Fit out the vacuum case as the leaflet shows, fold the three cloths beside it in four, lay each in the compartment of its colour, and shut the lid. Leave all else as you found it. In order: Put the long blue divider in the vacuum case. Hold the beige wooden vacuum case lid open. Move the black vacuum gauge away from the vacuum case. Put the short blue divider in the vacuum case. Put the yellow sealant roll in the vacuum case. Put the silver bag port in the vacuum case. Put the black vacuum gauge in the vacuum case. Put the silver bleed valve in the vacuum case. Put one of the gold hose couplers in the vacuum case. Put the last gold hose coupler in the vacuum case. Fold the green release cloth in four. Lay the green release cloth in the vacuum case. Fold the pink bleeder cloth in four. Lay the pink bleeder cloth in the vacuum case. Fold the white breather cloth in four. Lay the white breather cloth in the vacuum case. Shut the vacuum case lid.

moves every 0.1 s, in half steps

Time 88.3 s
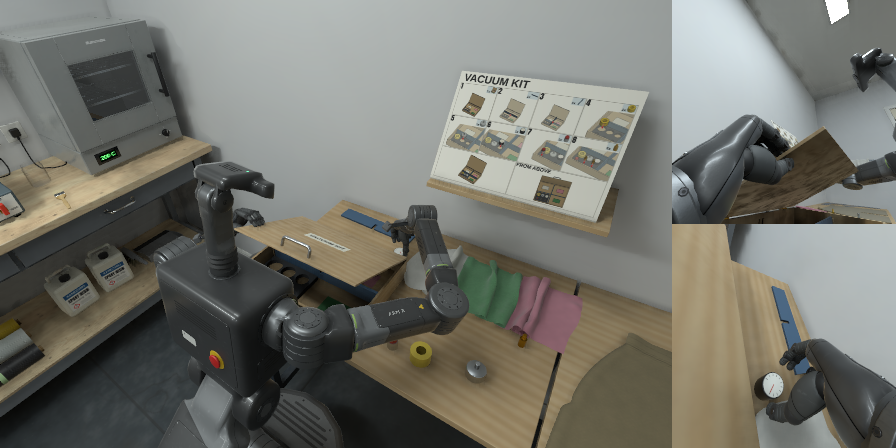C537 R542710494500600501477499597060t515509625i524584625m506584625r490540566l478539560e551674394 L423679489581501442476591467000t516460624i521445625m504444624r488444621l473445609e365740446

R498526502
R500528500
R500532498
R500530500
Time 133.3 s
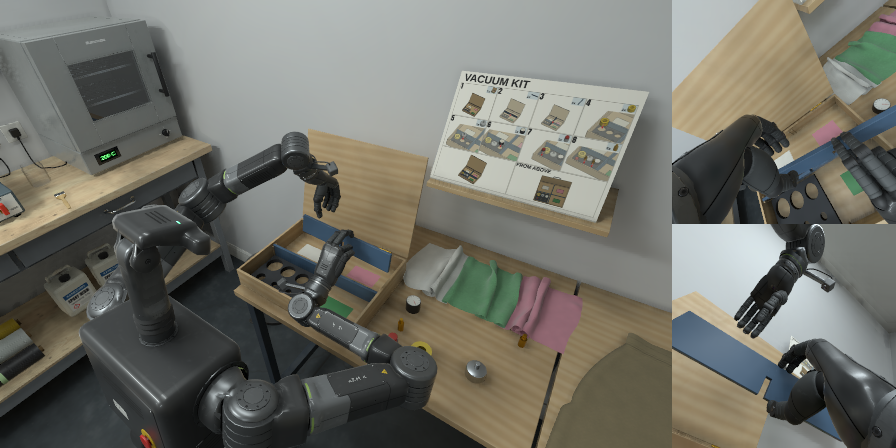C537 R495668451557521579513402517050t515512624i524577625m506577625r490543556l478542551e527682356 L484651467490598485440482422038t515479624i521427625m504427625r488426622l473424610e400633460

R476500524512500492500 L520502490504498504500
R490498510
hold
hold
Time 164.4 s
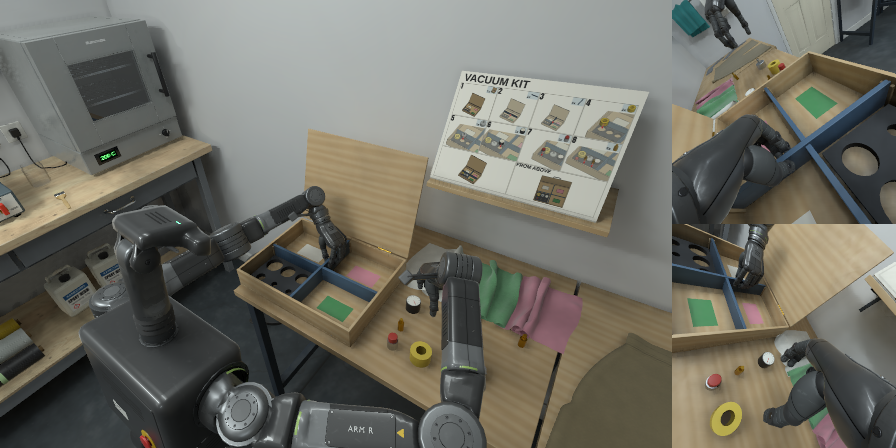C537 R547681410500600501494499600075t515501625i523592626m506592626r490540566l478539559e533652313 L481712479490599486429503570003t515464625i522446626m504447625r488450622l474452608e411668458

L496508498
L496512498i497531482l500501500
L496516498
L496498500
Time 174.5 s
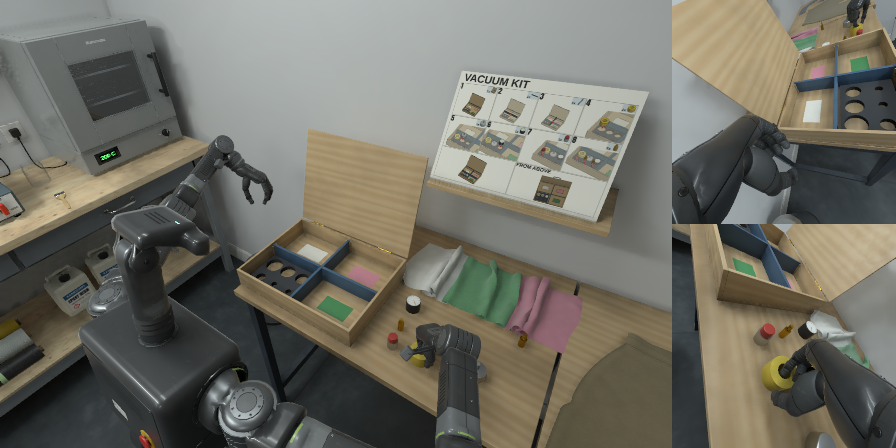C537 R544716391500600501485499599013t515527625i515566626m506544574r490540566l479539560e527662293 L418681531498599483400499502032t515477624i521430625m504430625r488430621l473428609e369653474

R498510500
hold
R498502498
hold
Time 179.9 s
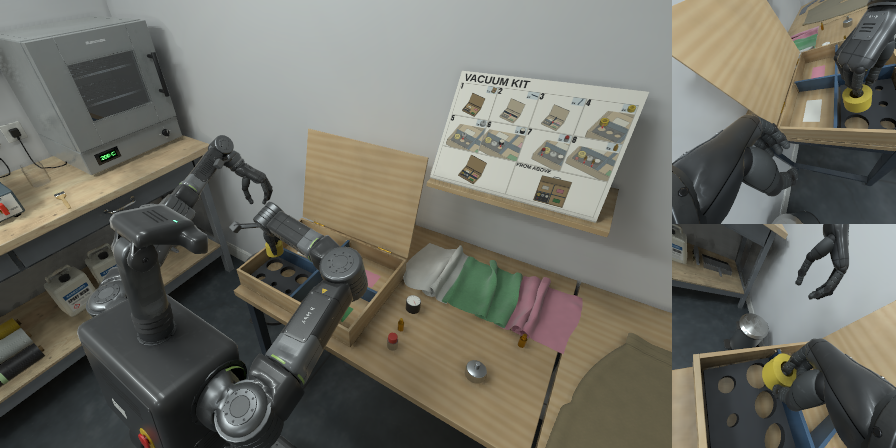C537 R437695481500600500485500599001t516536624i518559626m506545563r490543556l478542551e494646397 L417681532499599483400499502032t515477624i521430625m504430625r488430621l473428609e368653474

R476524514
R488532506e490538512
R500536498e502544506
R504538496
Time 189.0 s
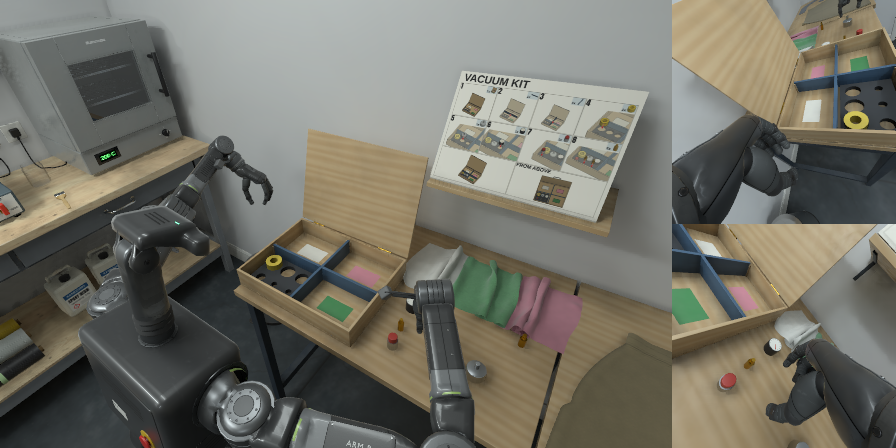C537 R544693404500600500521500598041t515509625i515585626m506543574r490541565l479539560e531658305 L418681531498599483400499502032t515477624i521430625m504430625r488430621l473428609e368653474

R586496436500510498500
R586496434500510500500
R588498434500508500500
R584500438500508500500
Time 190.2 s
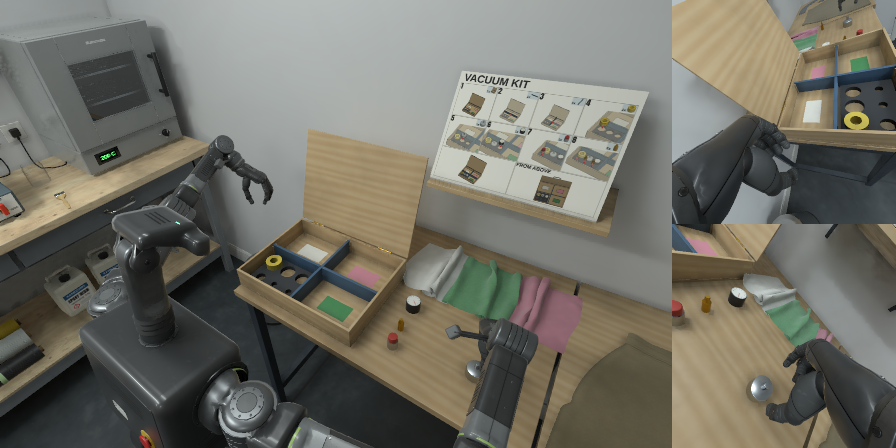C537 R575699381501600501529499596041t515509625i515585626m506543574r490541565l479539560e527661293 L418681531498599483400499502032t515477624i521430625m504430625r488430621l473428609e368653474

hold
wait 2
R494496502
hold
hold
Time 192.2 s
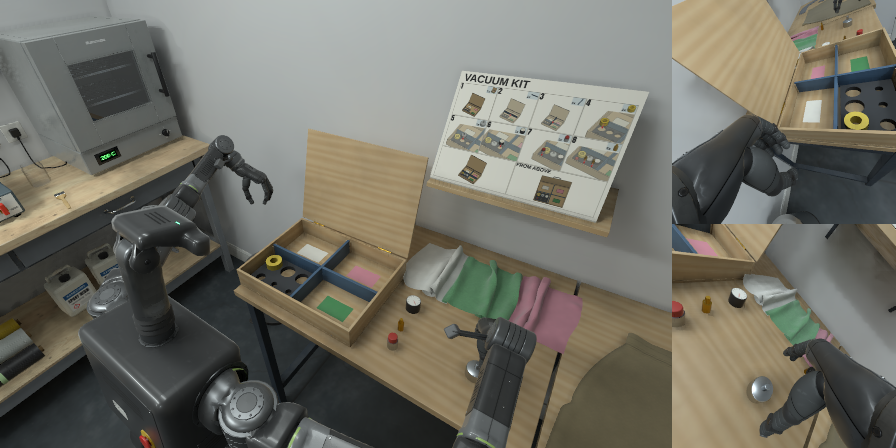C537 R575699382501600501529499596096t515488623i523606624m506606625r490541565l479539560e527661293 L418681531498599483400499502032t515477624i521430625m504430625r488430621l473428609e368653474

R498534502t500515502i500491501m500491500
R498544504498500502500t500516501i500488501m500488500
R498540506t500512500i500488500m500488500
R496534502t500510500i500489500m500488500
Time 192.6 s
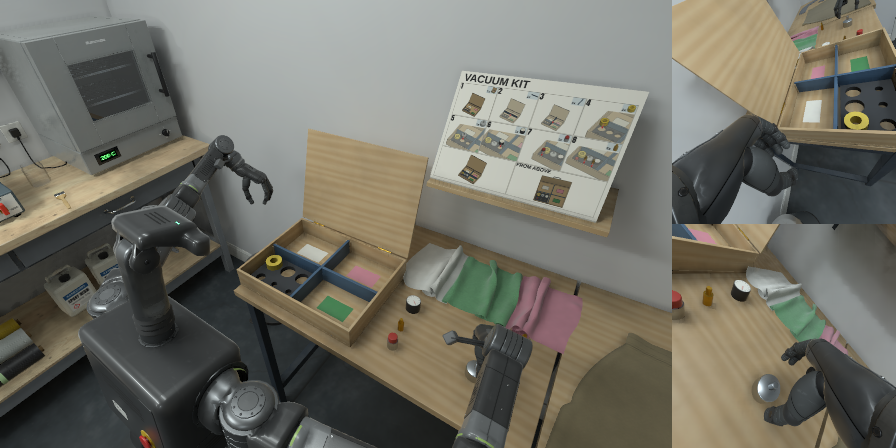C537 R575707383500600500528500596074t515504625i523593626m506594625r490541565l479539560e527662294 L418681531498599483400499502032t515477624i521430625m504430625r488430621l473428609e368653474

R496526500t500512500i500489500m500488500
R498522498t500515500i500489500m500488500
R500522500t500512500i500489500m500488500
R500514500t500504500i500489500m500488500
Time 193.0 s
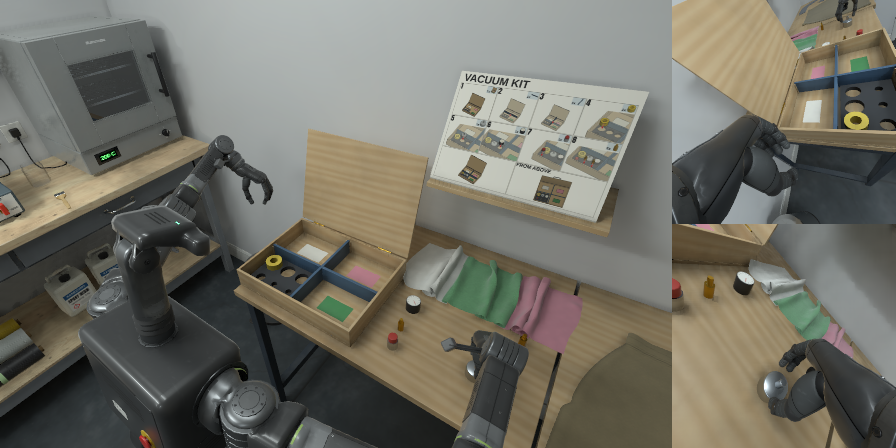C537 R575713383500600500529500596045t515519625i523579626m506579625r490541565l479539560e527663294 L418681531498599483400499502032t515477624i521430625m504430625r488430621l473428609e368653474

R498502500t501502499i500497499m500497499
Rt500499500i500498500m500499500
Rt500500499i500499500m500499500
Rt500507499i500494500m500494499r500500499l500501499
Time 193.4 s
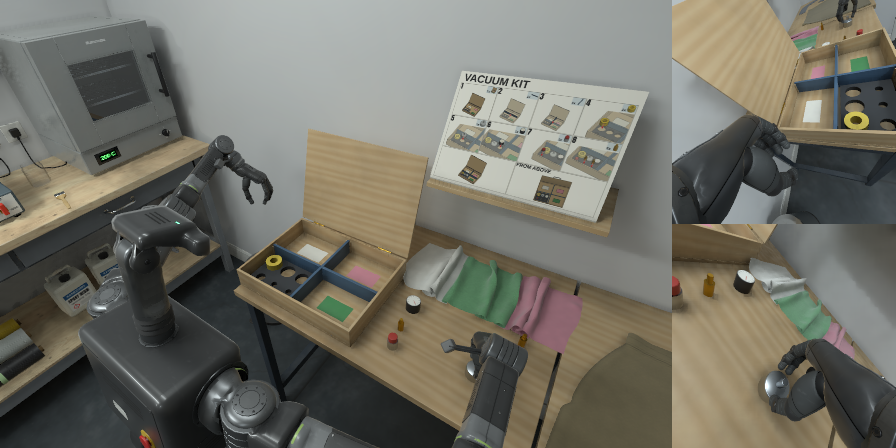C537 R575714383500600500529500596039t515520624i523574625m506575625r490541565l479539560e527663294 L418681531498599483400499502032t515477624i521430625m504430625r488430621l473428609e368653474

Rt500502500i500498500m500498500r500500501l500501500
Rt500503500i500495500m500496500
Rt500502501i500496500m500497501l500500501
Ri500495500m500496500
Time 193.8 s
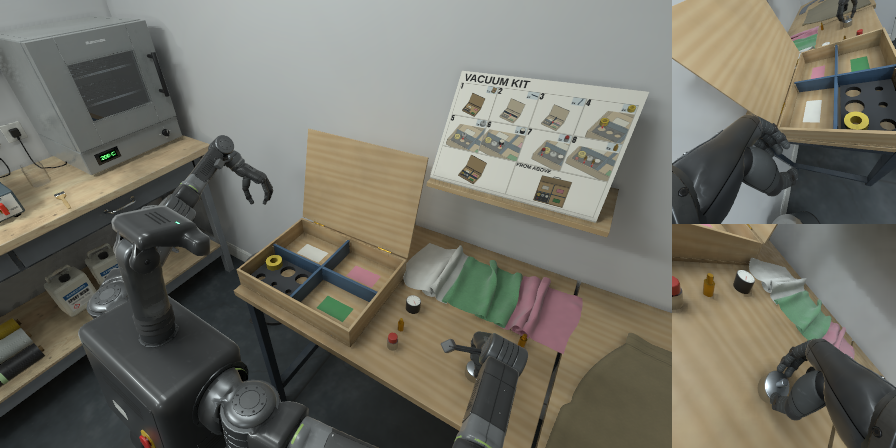C537 R575714383500600500529500596030t515524624i523569625m506570625r490541566l479540560e527663294 L418681531498599483400499502032t515477624i521430625m504430625r488430621l473428609e368653474

Rt500503500i500495500m500495500
Rt500504500i500495500m500495500
Rt500505500i500495500m500495500
Ri500495500m500495500
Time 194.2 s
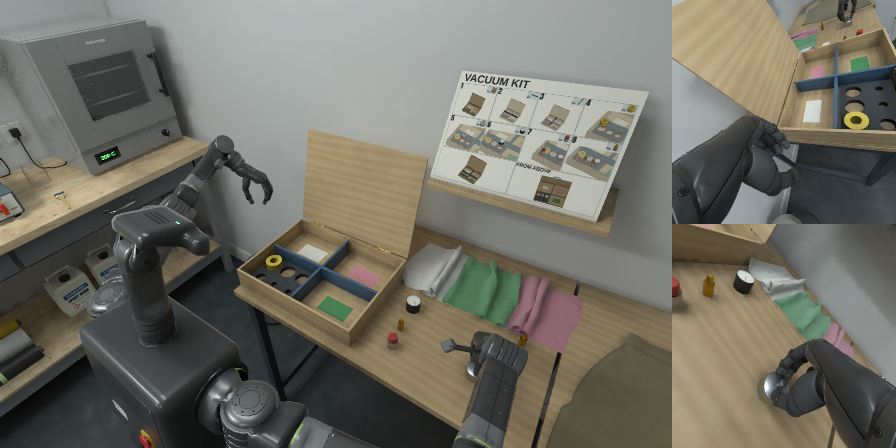C537 R575714383500600500529500596020t515528624i523563625m506565625r490541566l478539560e527663294 L418681531498599483400499502032t515477624i521430625m504430625r488430621l473428609e368653474

Rt500504500i500495500m501495500
Rt500505500i500495500m500495500
Rt500505500i500495500m500494500
Rt500506500i500495500m500494500
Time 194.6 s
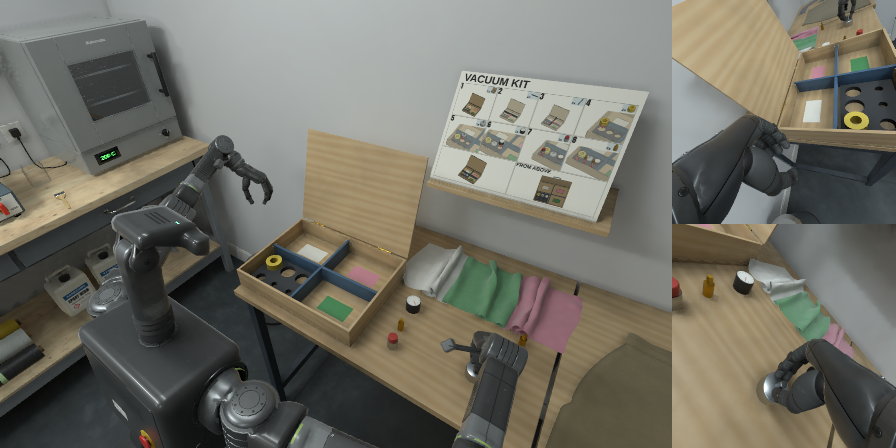C537 R575713383500600500529500596013t515531625i523557626m506561626r490541566l478539560e527663294 L418681531498599483400499502032t515477624i521430625m504430625r488430621l473428609e368653474

Rt500501499i500494500m500493499
Ri500495500m500493499
Rm500492499
Rm500493499
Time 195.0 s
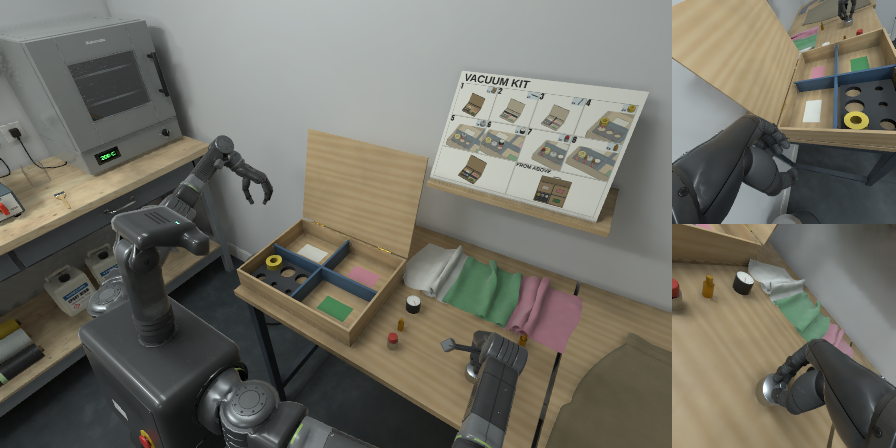C537 R575713383500600500529500596009t515530625i523551626m506556626r490541566l478539560e527663294 L418681531498599483400499502032t515477624i521430625m504430625r488430621l473428609e369653474

R498502494t500504500i501512501m500505499
R500498490t499500500i500515501m500513499
R502494488500498500500i501512500m500516499
Ri500508498m500507500
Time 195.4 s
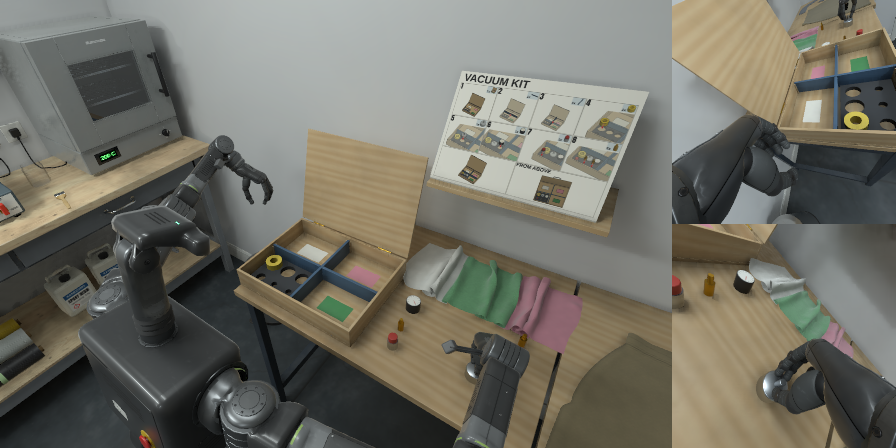C537 R575713382500600500529500596016t515531625i524562627m506562625r490541566l478539560e527663293 L418681531498599483400499502032t515477624i521430625m504430625r488430621l473428609e369653474

Ri500502499m500500501
Rt500499500
Ri500499500
Rt500503500i500499500m500499500
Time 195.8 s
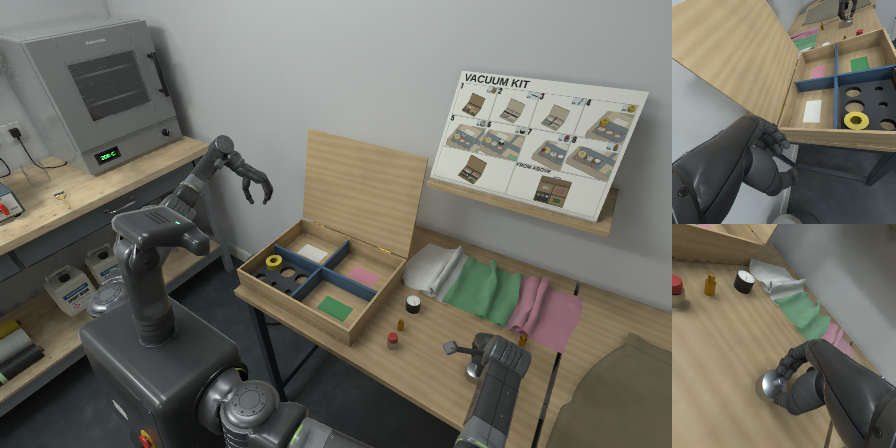C537 R575713381500600500528500596021t515529625i524565625m506565626r490541566l478539560e527663293 L418681531498599483400499502032t515477624i521430625m504430625r488430621l473428609e368653474

Rt500506500i500495500m500494500
hold
Rt500506500i500495500m500494500
Rt500505500i500495500m500494500
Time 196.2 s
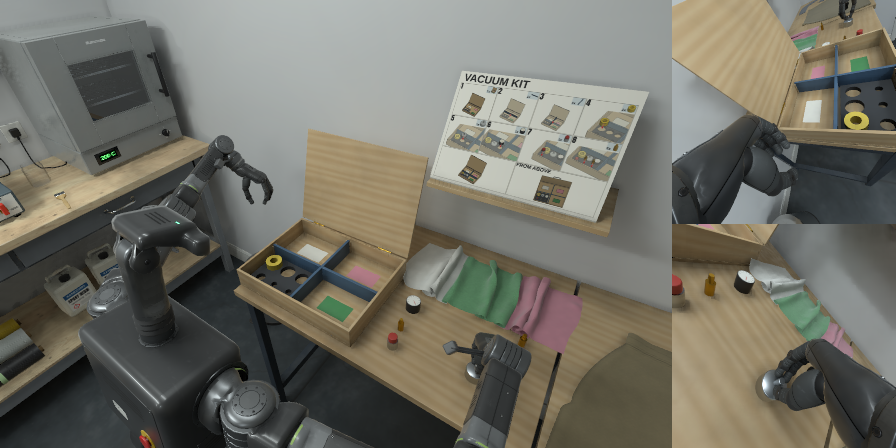C537 R575713381500600500528500596009t515535625i524560625m506559626r490541566l478539560e527663293 L418681531498599483400499502032t515477624i521430625m504430625r488430621l473428609e368653474

Rt500506500i500495500m500494500
Rt500500499i500495500m500494500
Rt501504499i499498499m500498499
Rt502513496i498495498m499495497r500500498l500500498
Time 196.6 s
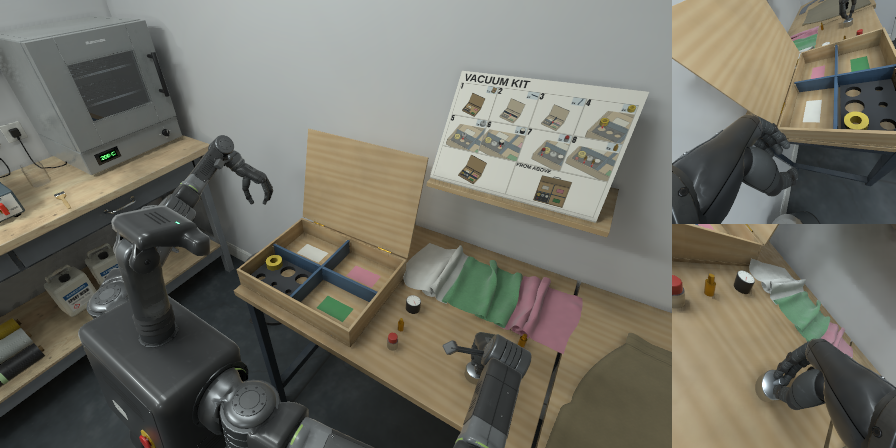C537 R575713382500600500528500596005t515536625i524557626m507554626r490541566l478539560e527663293 L418681531498599483400499502032t515477624i521430625m504430625r488430621l473428609e368653474

Rt503522492i498492497m499493496r500500497
Rt503525490i498489496m499491495l501500497
Ri498487495r500500497l501501497
Ri497484494m500496498r500500497
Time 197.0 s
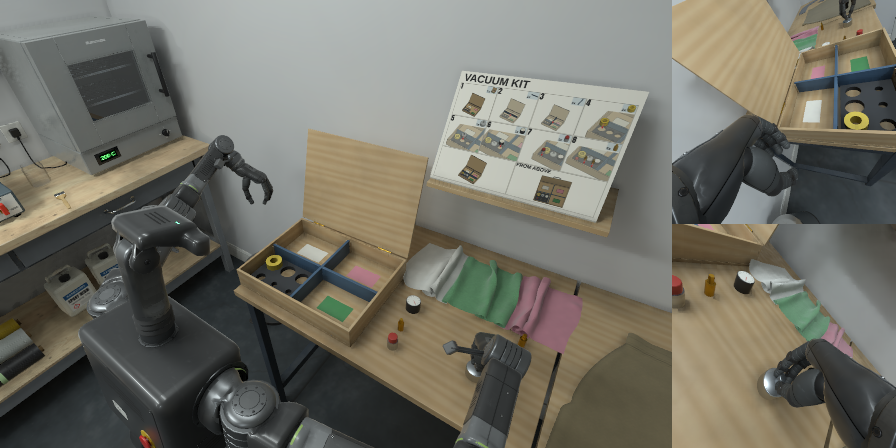C537 R575713382500600500528500596000t514542624i525559626m506549623r490541563l479540556e527663293 L418681531498599483400499502032t515477624i521430625m504430625r488430621l473428609e368653474

Rt503519492i496483493m500498499l501500498
Rt502512495i496488495r500500497l500500498
Rl500500498
Rr500501497l500500498
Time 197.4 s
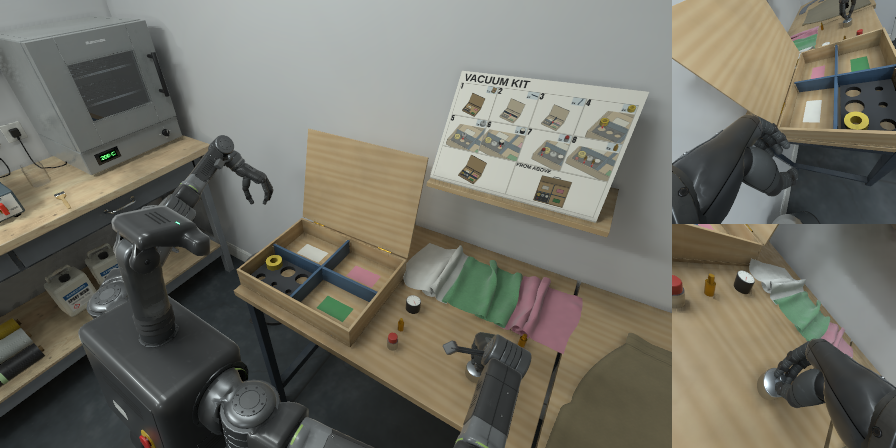C537 R575713382500600500528500596000t514541624i524559626m506549623r490541559l479540554e527663293 L418681531498599483400499502032t515477624i521430625m504430625r488430621l473428609e368653474

Rr500501497l500501498
R498492500
R500484500
R500472500t503513496r500501499l500501498
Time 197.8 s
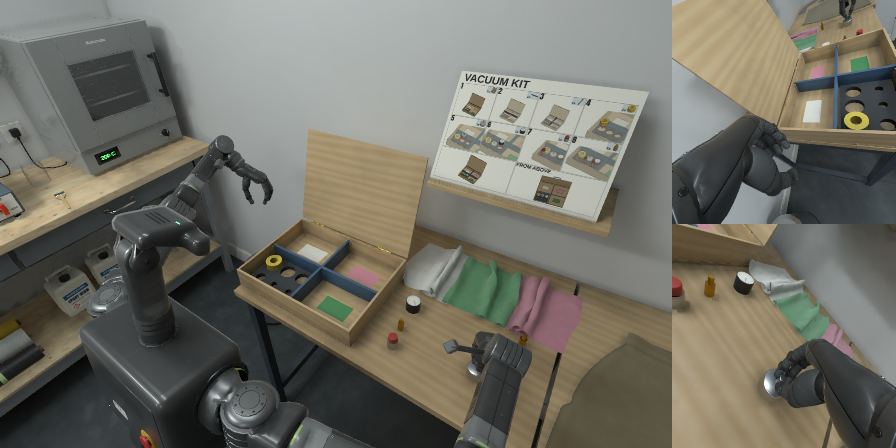C537 R576711381500600500528500596000t514541624i524559626m506549623r490541557l478541552e527663293 L418681531498599483400499502032t515477624i521430625m504430625r488430621l473428609e368653474

R498464500e502488502
R498468500t503513495i498487495m500498499
Rt503516494i497486495m500497499r499501499
Rt503518493i497485495m500496498
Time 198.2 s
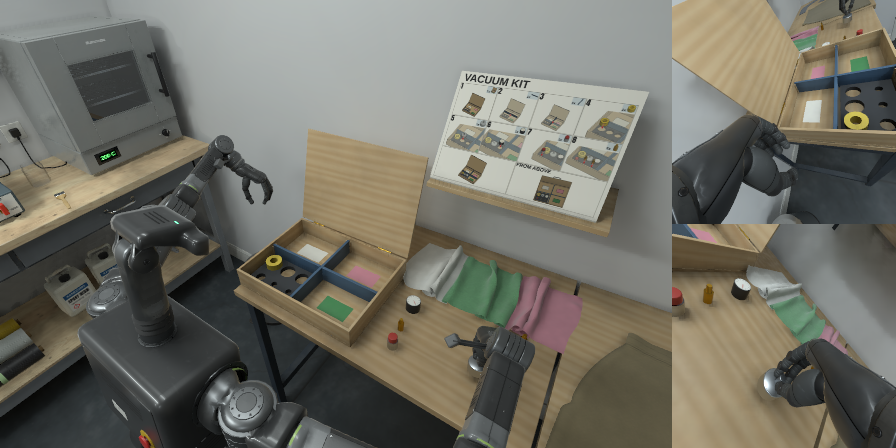C537 R576707382500600500528500596000t514542624i525559626m506549623r490543556l478542551e527661294 L418681531498599483400499502032t515477624i521430625m504430625r488430621l473428609e368653474

Rt504519492i496484494m500495497
hold
R496490500i496483493
R492468502
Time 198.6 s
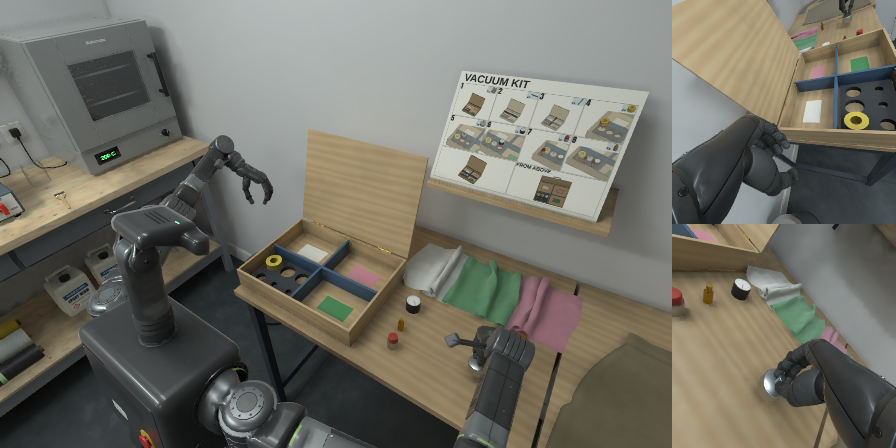C537 R575706382500600500528500596000t515542624i524559626m506549622r490543556l478542551e527661294 L418681531498599483400499502032t515477624i521430625m504430625r488430621l473428609e369653474

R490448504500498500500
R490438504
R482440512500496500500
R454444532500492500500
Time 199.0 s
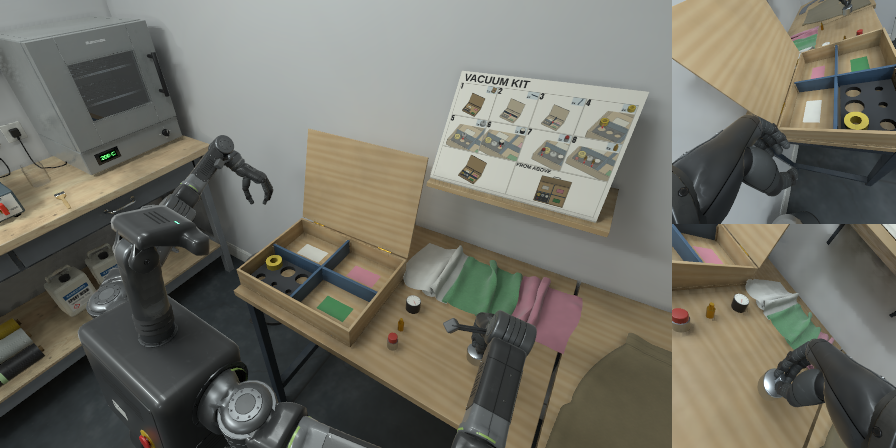C537 R573695384500600500526500597000t515542624i524559626m506548622r490543556l478542551e528660295 L418681531498599483400499502032t515477624i521430625m504430625r488430621l473428609e369653474

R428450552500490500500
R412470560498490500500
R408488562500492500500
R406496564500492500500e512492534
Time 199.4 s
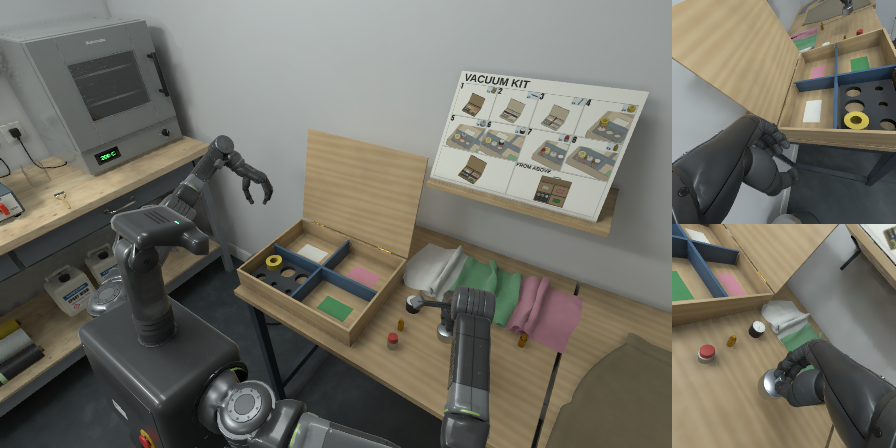C537 R555690397500600500519500598000t516543623i524557626m506548622r490543556l478542551e529659299 L418681531498599483400499502032t515477624i521430625m504430625r488430621l473428609e369653474

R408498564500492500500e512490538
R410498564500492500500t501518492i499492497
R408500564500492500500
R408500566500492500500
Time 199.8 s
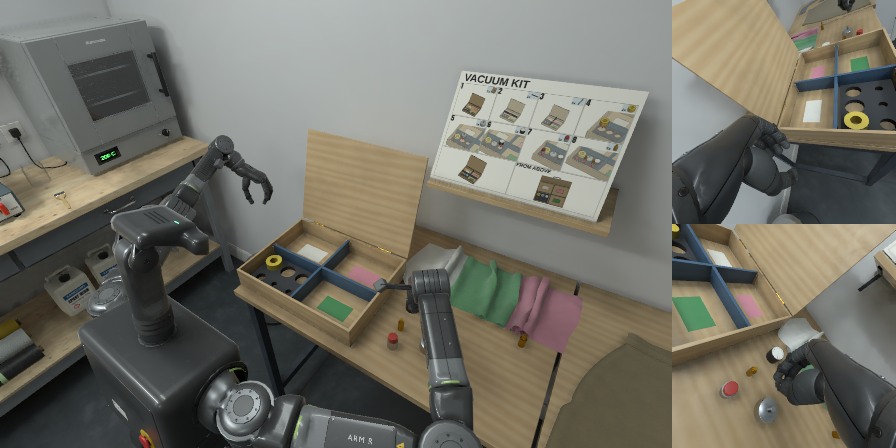C537 R536690411500600499513501599000t517546623i524553625m506549622r490543556l478542551e532657308 L418681531498599483400499502032t515477624i521430625m504430625r488430621l473428609e368653474

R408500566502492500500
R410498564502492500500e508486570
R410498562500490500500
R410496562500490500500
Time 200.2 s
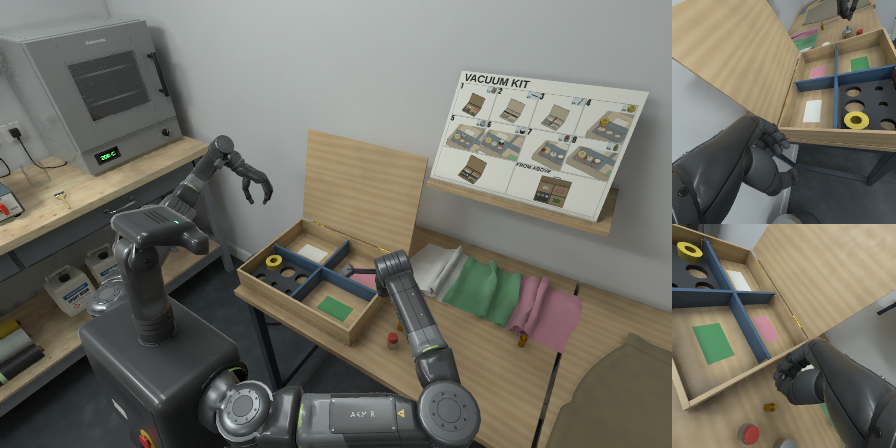C537 R520690423501600499508501600000t517546622i524553625m506549622r490543556l478542551e534655323 L418681531498599483400499502032t515477624i521430625m504430625r488430621l473428609e368653474

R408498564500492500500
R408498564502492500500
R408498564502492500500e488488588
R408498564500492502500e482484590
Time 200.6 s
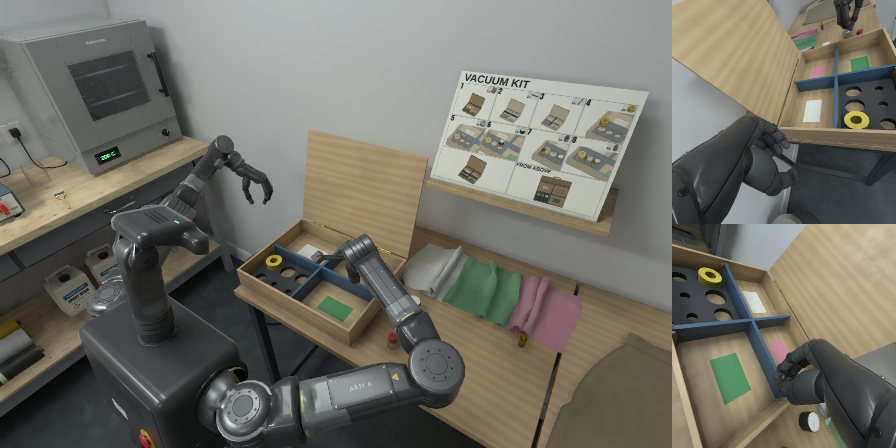C537 R499690439500600500501500600000t517546622i524553625m506549622r490543556l478542551e533653341 L418681532498599483400499502032t515477624i521430625m504430625r488430621l473428609e368653474

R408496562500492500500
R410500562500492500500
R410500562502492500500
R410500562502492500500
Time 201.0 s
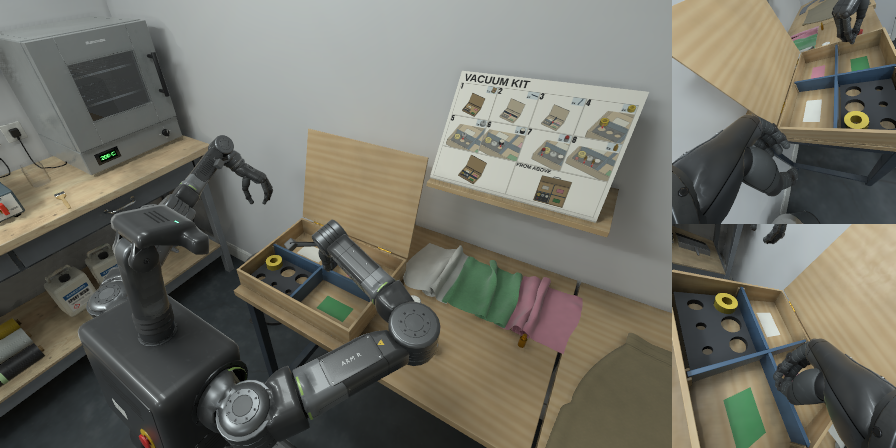C537 R480690452500600499495501600000t517546622i524553625m506549622r490543556l478542551e527651361 L417681532498599483400499502032t515477624i521430625m504430625r488430621l473428609e368653474

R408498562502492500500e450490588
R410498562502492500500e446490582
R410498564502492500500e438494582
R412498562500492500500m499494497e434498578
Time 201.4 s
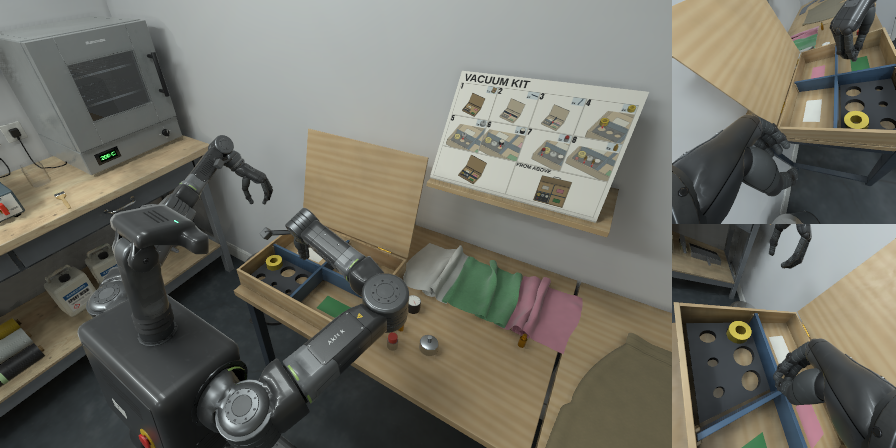C537 R461690467501600499489501599000t517546622i524553625m506549622r490543556l478542551e516650379 L417681532499599483400499502032t515477624i521430625m504430625r488430621l473428609e368653474

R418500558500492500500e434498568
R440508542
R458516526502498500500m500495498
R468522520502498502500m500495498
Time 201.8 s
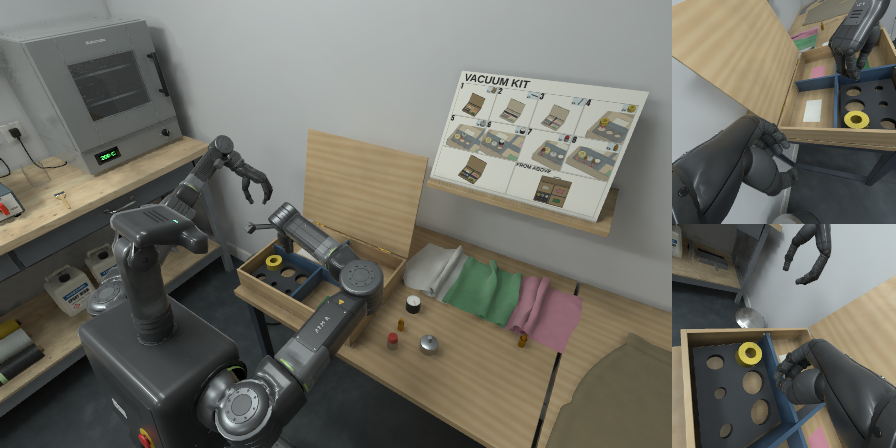C537 R449693475501600499486501599000t517547622i524554625m506548622r490543556l478542551e504650390 L417681532499599483400499502032t515477624i521430625m504430625r488430621l473428609e368653474

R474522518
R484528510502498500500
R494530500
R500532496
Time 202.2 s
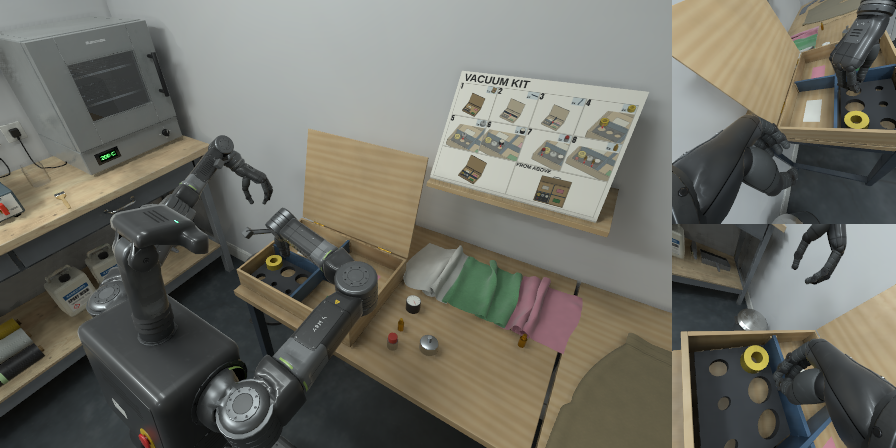C537 R446699478500600500485501599000t517547622i524554625m506548622r490543556l478542551e501654393 L417681532499599483400499502032t515477624i521430625m504430625r488430621l473428609e368653474

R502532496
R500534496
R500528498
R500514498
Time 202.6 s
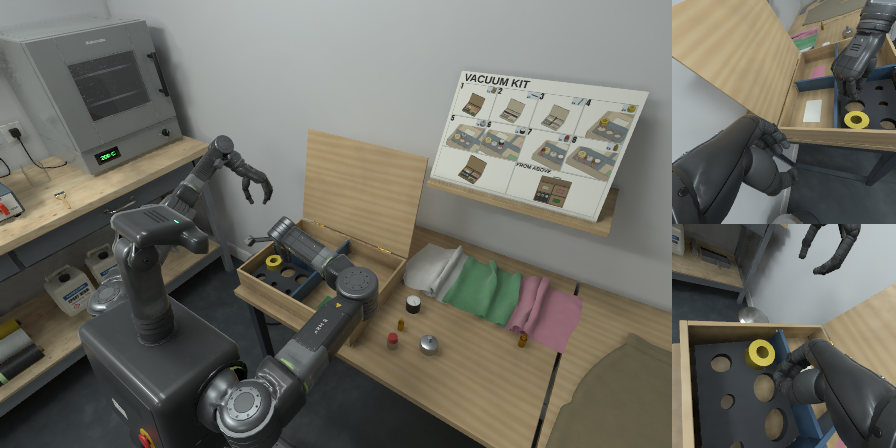C537 R446706478500600500485500599000t517547622i524554625m506548622r490543556l478542551e502658393 L417681532498599483400499502032t515477624i521430625m504430625r488430621l473428609e368653474

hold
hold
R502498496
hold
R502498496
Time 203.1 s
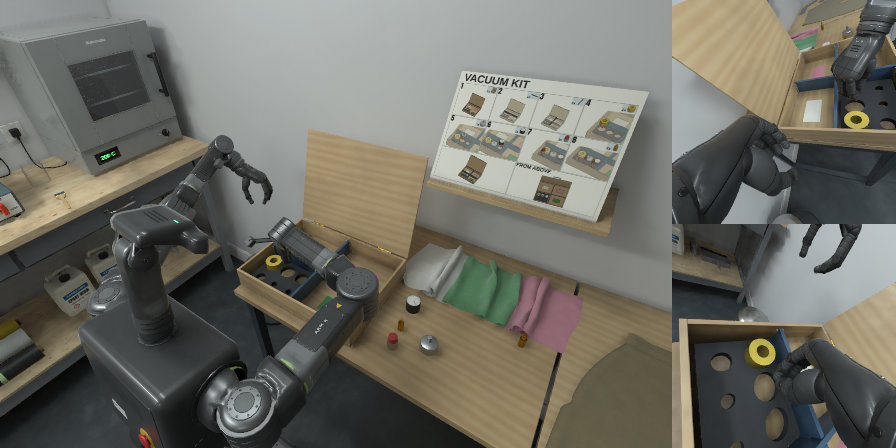C537 R446706478500600500485500599000t517547622i524554625m506548622r490543556l478542551e502658393 L417681532499599483400499502032t515477624i521430625m504430625r488430621l473428609e368653474

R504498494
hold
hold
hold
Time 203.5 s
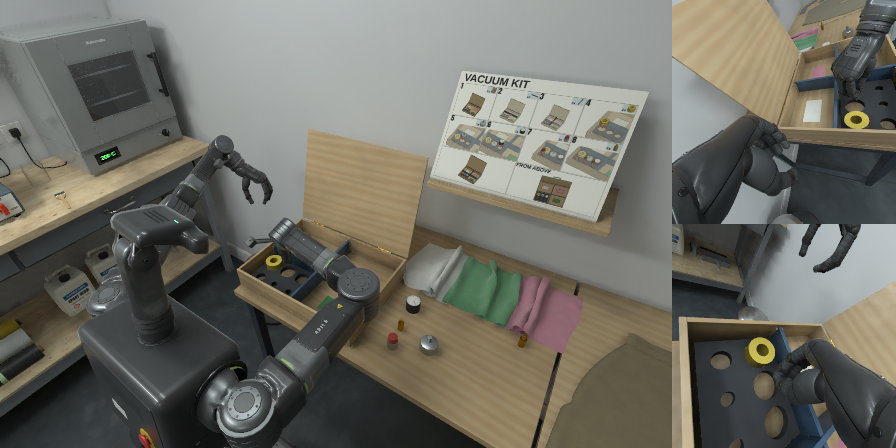C537 R446706477500600500485500599000t517547622i524554625m506548622r490543556l478542551e502658393 L417681532498599483400499502032t515477624i521430625m504430625r488430621l473428609e368653474

R504482494t501513494i497493497m500497498l500500501
R508464492t499496500i500505500m501511502r500498502l501499503e504476496
R512454490t498473503i502521502m501523504r500498507l501498507
R514456488t499467503i502528501m501534503l501498504
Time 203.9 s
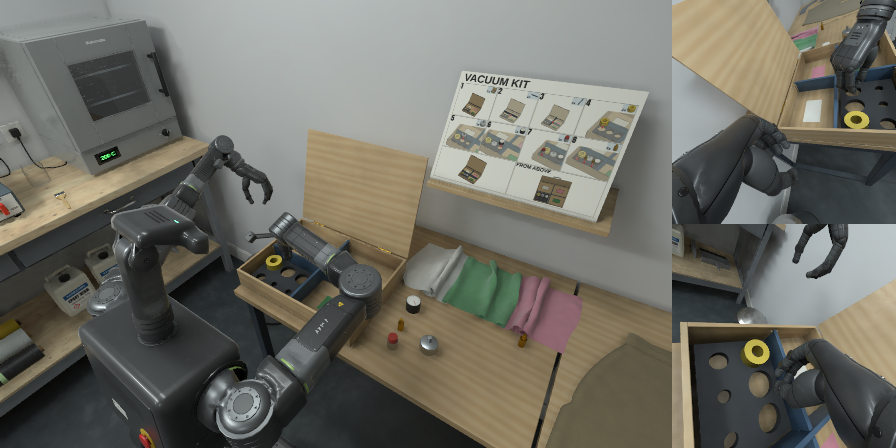C537 R448700476500600500485500599014t515535624i525565626m506563625r490541560l479540555e504654392 L417681532498599483400499502032t515477624i521430625m504430625r488430621l473428609e368653474

R524464480500502500500t499466501i500526500m500526501l501498506
R534474470i498514499m500517499r500500502l500499503
R542478464500502500500r500500502
R548480462502502500500r500500502l500500501
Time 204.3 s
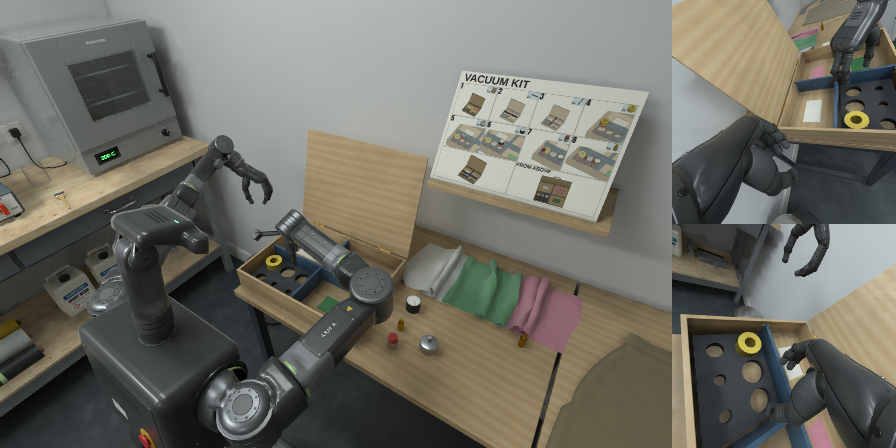C537 R455695470500600500486500599061t515509624i524585625m507585625r490541564l478539559e509652386 L417681532499599483400499502032t515477624i521430625m504430625r488430621l473428609e368653474

R564486452500504500500t500499500r500500502e548496448
R580496442500506500500e556500434
R590500436e560504422
R590502434500504500500e554508420
